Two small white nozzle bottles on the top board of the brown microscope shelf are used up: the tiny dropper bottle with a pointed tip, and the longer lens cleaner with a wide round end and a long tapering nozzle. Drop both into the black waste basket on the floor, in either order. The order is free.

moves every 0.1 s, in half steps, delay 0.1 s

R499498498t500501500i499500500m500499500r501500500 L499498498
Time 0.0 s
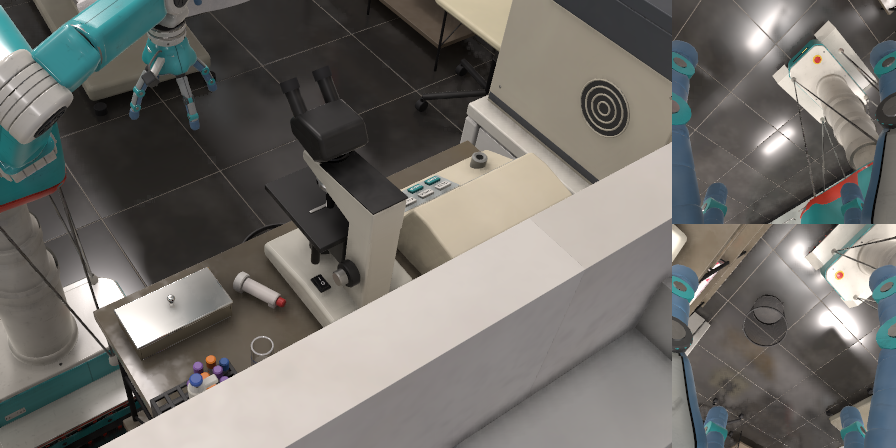C547 R447722522500600500444500583126t500427623i572500623m500572623r428500623e411672460 L431733605499600500557500418126t500573623i573500623m500427623r427500623e374693647

R507500486t500509500i491500500m500491500r509500500e514516485
R521506469t500512500i488500500m500488500r512500500e531540465
R536512447500498497500t500511500i489500500m500489500r511500500e535558451
R549518428499496496500t500508499i490500499m500490499r510500499e522560449
R555520420499494496500t500506500i489500500m500489500r511500500e511556451
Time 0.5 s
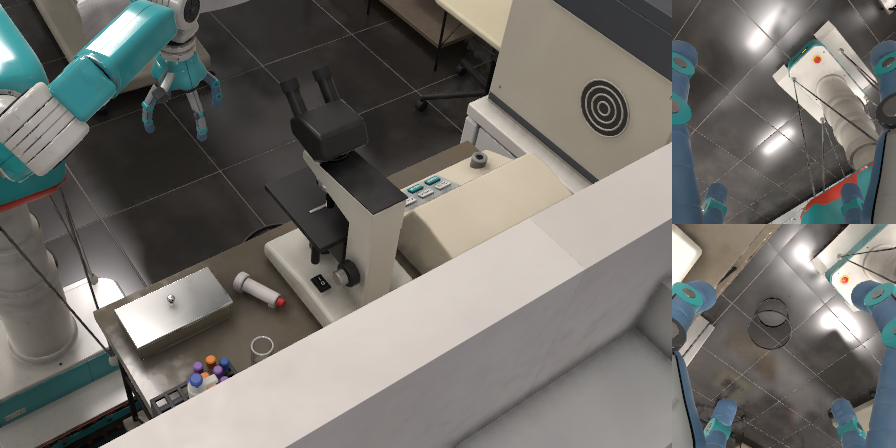C547 R453724514501600500443501582107t500440623i560500624m500560624r440500624e416680454 L431733605499600500557500418126t500573623i573500623m500427623r427500623e374693647

R555520417499494496500t500505500i489500500m500489500r511500500e494538463
R555522417499492496500t500505500i488500500m500488500r512500500e475510477
R557522416498492494500t500507500i489500500m500489500r511500500e468498485
R557520416496492493500t500508500i489500500m500489500r511500500
R558520415498492494500t500509500i495500500m500495500r505500500
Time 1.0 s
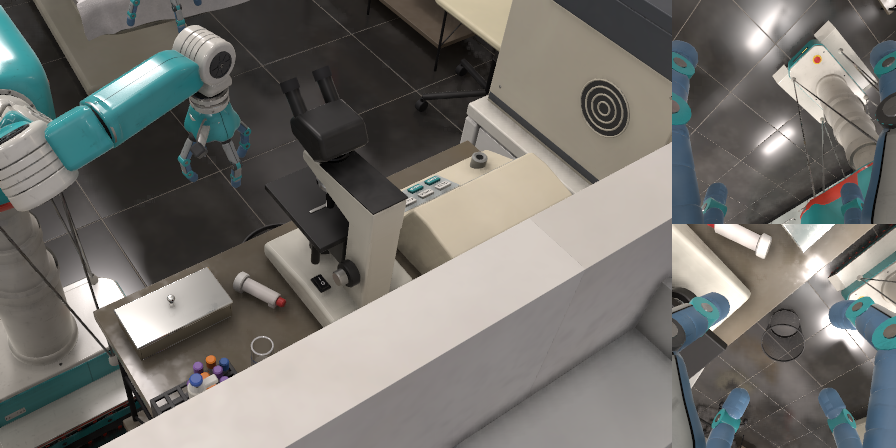C547 R468731493504600500438503579084t500448623i545500623m500545623r455500623e413688444 L431733605499600500557500418126t500573623i573500623m500427623r427500623e374693647

R558520418498492494500t500508500i495500500m500495500r505500500
R558522418498492491500t500509500
R557522419498492491500t500503500i492500499m500492499r508500499
R560520419496490493500t500510498i482500495m500482495r518500495
R561522421498490494500t500504499i496500499m500496499r504500499
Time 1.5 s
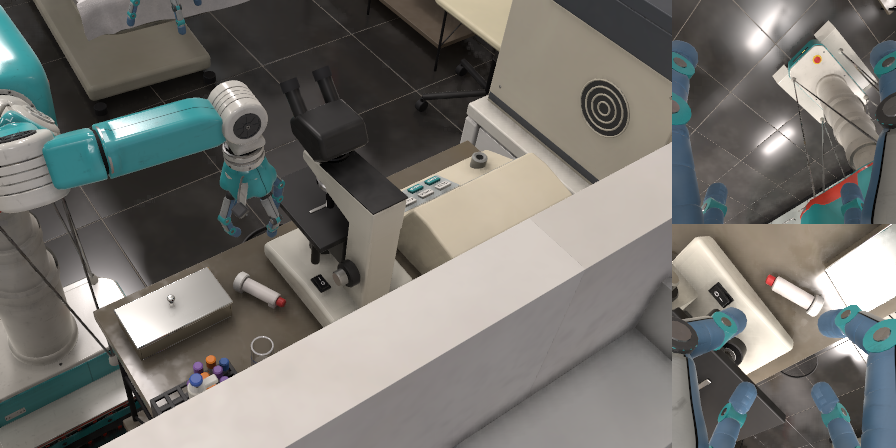C547 R486738468511599499432508573062t500460623i535500623m500535623r465500623e412689443 L431733605499600500557500418126t500573623i573500623m500427623r427500623e374693647

R562526422498492494500t500501500i505500501m500505501r495500501 L500496500
R563528424499492493500
R566532427499492493500
R567538434498492494500
R571546444498492494500
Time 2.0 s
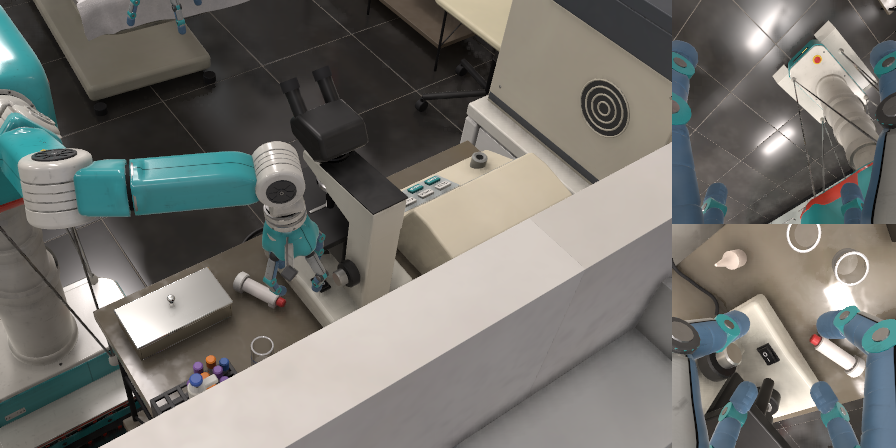C547 R502746449515599499427512567060t500462623i536500623m500536623r464500623e421696443 L431733605499600500557500418126t500573623i573500623m500427623r427500623e374693647

R571554462498494494500
R568564483498496494500
R555558502
R540546513497498497500
R520526511
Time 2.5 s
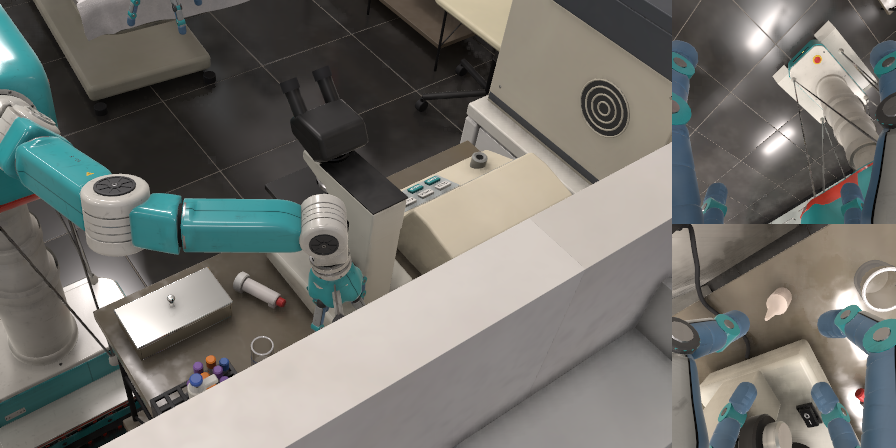C547 R520762441518598499424515563061t500462623i537500623m500537623r463500623e437713447 L431733605499600500557500418126t500573623i573500623m500427623r427500623e374693647

R507506505
R500496500502500499500
hold
Rt500501500i499500500m500499500r501500500
R499510498498500501500t500505500i496500500m500496500r504500500
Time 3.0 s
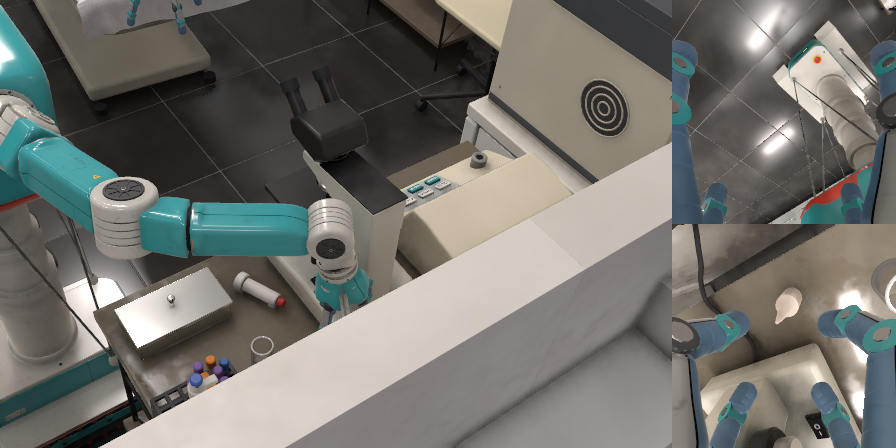C547 R523766443519598498424516563061t500462623i537500623m500537623r463500623e440716449 L431733605499600500557500418126t500573623i573500623m500427623r427500623e374693647

R503530497494500502500t500502500i498500500m500498500r502500500
R507550496493500504500t500507499i489500498m500489498r511500498
R509566495493502504500t500501500i499500500m500499500r501500500
R509566492t500508498i489500497m500489497r511500497
R510560494t500499501i502500501m500502501r498500501
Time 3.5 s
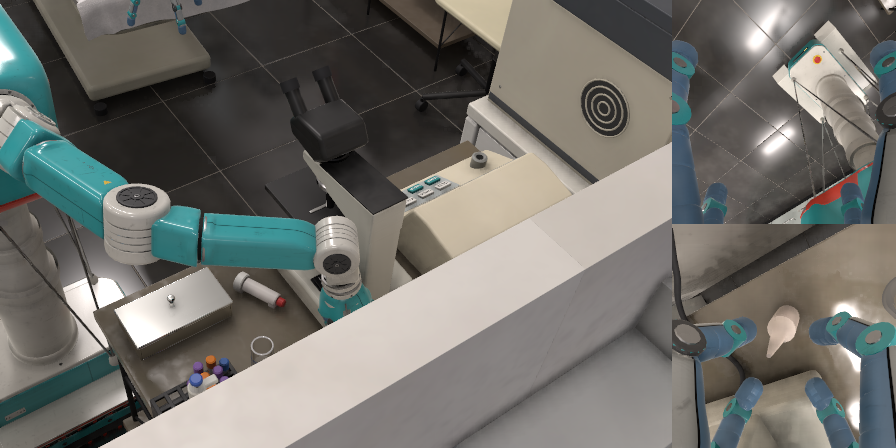C547 R524779442517598493424517562050t500468623i531500623m500531623r469500623e443721450 L431733605499600500557500418126t500573623i573500623m500427623r427500623e374693647

R508552493
R506542495t500497501
R503526497
hold
R500498500i501500500
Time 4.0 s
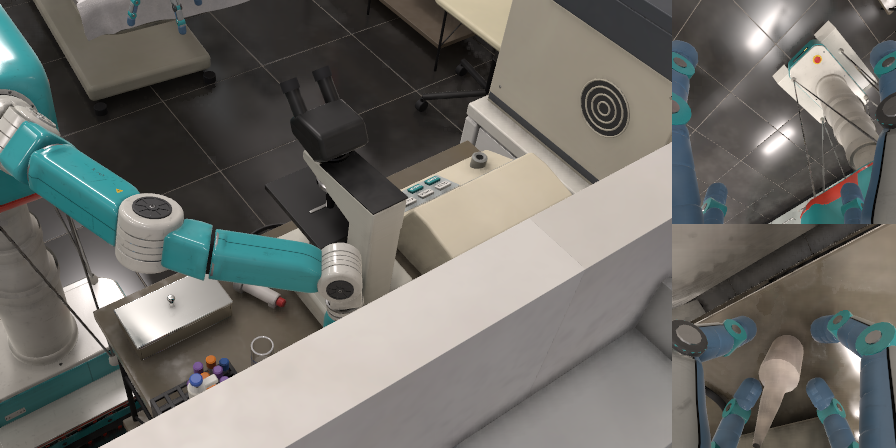C547 R526791441517598493424517562051t500468623i532500623m500532623r468500623e446728453 L431733605499600500557500418126t500573623i573500623m500427623r427500623e374693647

hold
Rt500501500i499500500m500499500r501500500
Rt500505500i494500500m500494500r506500500
hold
Rt500505500i494500500m500494500r506500500
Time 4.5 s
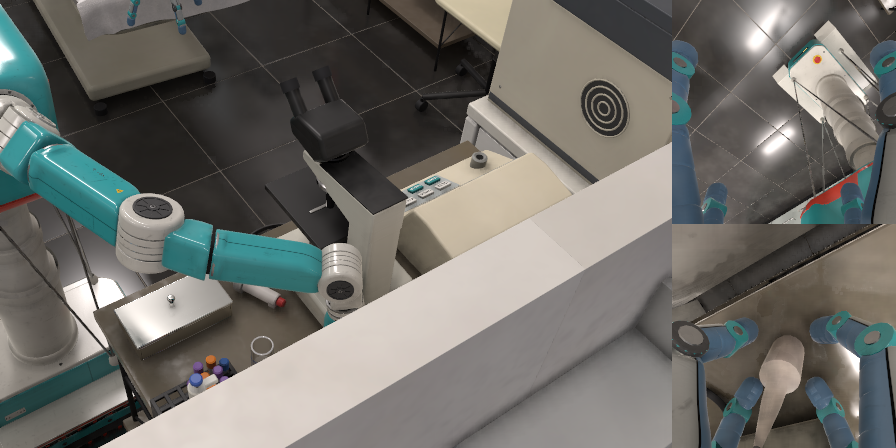C547 R527791441517598493424517562046t500470623i530500623m500530623r470500623e446729453 L431733605499600500557500418126t500573623i573500623m500427623r427500623e374693647

Rt500505500i494500500m500494500r506500500
Rt500505500i494500500m500494500r506500500
Rt500505500i494500500m500494500r506500500
Rt500505500i494500500m500494500r506500500
Rt500505500i494500500m500494500r506500500
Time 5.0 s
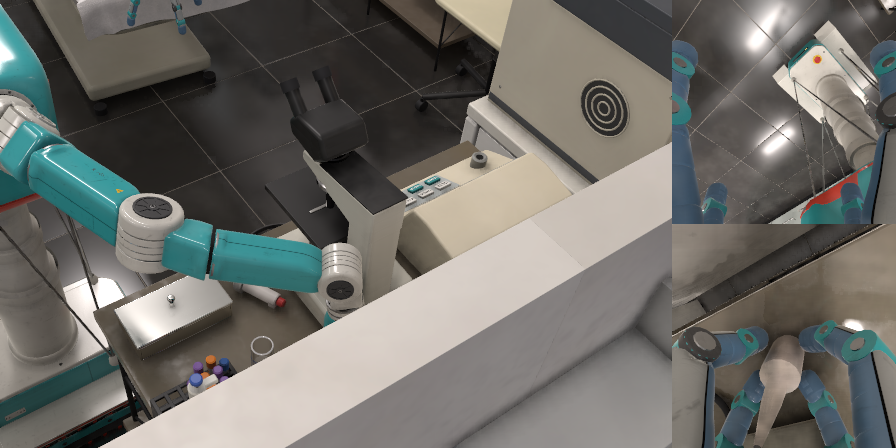C547 R527791441517598493424518562030t500478623i522500624m500521624r479500624e446729453 L431733605499600500557500418126t500573623i573500623m500427623r427500623e374693647

Rt500505500i494500500m500494500r506500500
Rt500505500i494500500m500494500r506500500
Rt500501500i497500499m500497499r503500499
Rt500506497i490500495m500490495r510500495
Rt500511494i483500490m500483490r517500490
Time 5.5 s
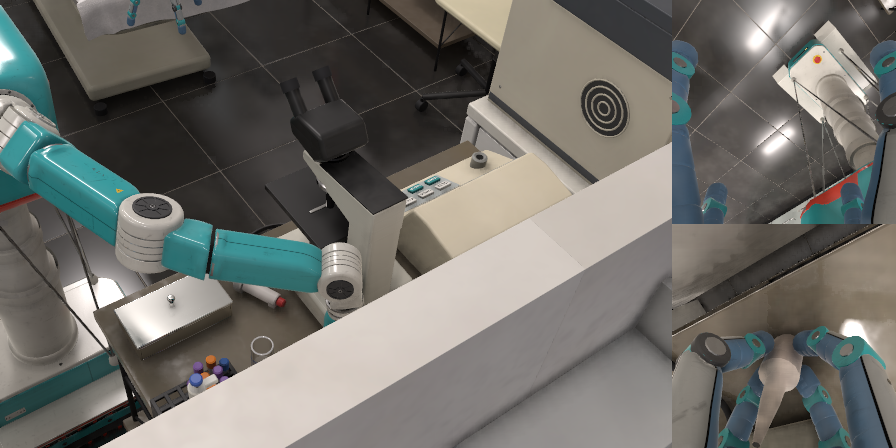C547 R527791441517598493424518562022t500482624i517500625m500517625r483500625e446728453 L431733605499600500557500418126t500573623i573500623m500427623r427500623e374693647

Rt500514493i479500488m500479488r521500488
R497484500t500513493
R496466501m500481489
R494446502
R493430501
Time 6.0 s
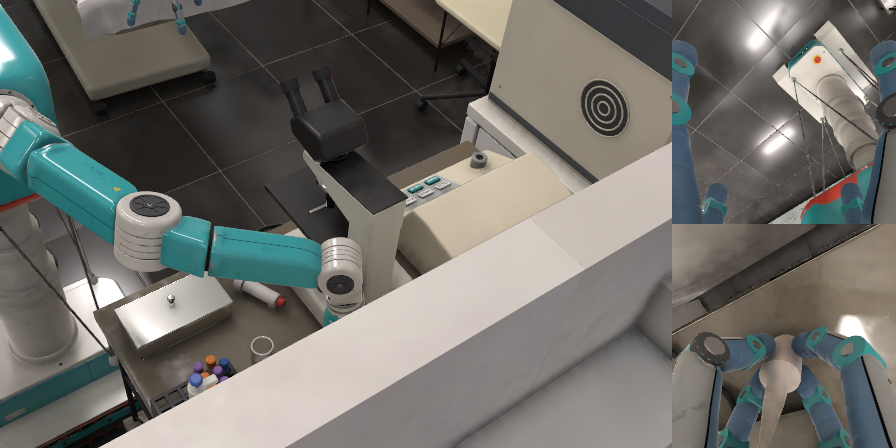C547 R526787441517598493424517562019t500483623i516500623m500515623r484500623e445727452 L431733605499600500557500418126t500573623i573500623m500427623r427500623e374693647

R493432501
R494446502
R496466501
hold
R500494500
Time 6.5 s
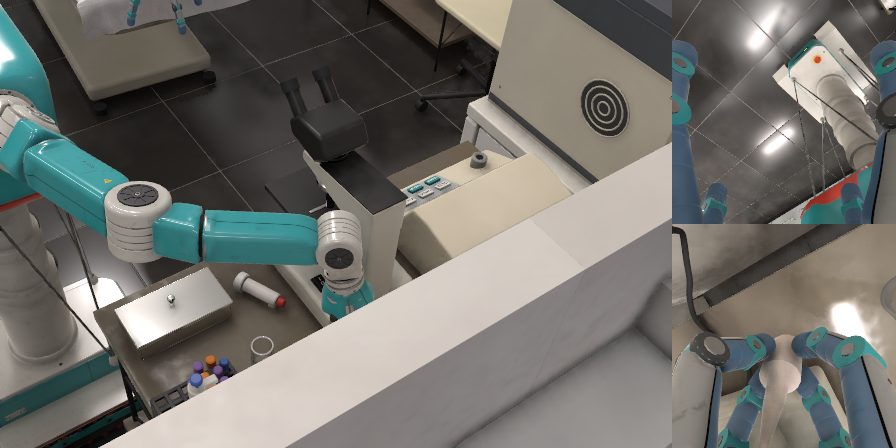C547 R525773441517598493424517562019t500483623i516500623m500515623r484500623e443721451 L431733605499600500557500418126t500573623i573500623m500427623r427500623e374693647

hold
hold
hold
hold
R497494497
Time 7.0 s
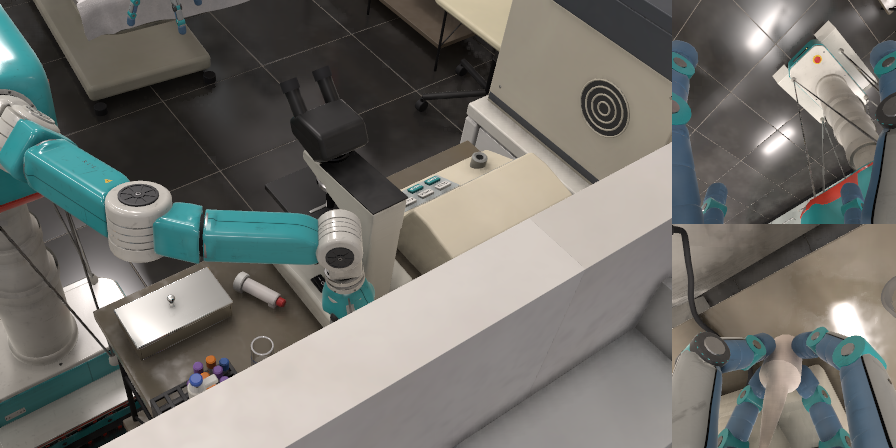C547 R525773441517598493424517562019t500483623i516500623m500515623r484500623e444721451 L431733605499600500557500418126t500573623i573500623m500427623r427500623e374693647

hold
hold
hold
R472490498
R444482496
